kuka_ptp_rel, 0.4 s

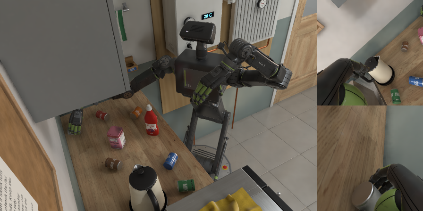R joints 48 43 16 45 40 -78 -81, 545 -627 942, 12 -32 -94, 83 55 -8, 48, tips 16 17 124, 21 80 125, 4 79 125, -13 78 121, -28 77 109. L joints 130 45 -82 77 114 -89 2, 470 201 1386, 4 -5 -100, -75 66 -7, 96, tips 15 12 123, 21 -106 124, 4 -106 125, -13 -107 122, -28 -104 102. Torso joints 465. Base. Camera 1242 465 2002, -65 -43 -62, -48 87 -9

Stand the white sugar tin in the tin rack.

R: PTP_REL {A1 -0.93, A2 4.62, A3 -11.31, A4 -0.18, A5 10.97, A6 3.62, A7 3.63}
R: GRIP(33.1)
R: SET_thumb({thumb_x -0.6, thumb_y 1.2, thumb_z -0.2})
R: SET_index({index_x 0.0, index_y -1.8, index_z -0.2})
R: SET_middle({middle_x -0.2, middle_y -1.9, middle_z -0.1})
R: SET_little({little_x -0.1, little_y -2.6, little_z 0.1})
L: PTP_REL {A1 0.00, A2 0.04, A3 0.00, A4 0.08, A5 0.00, A6 0.02, A7 0.03}
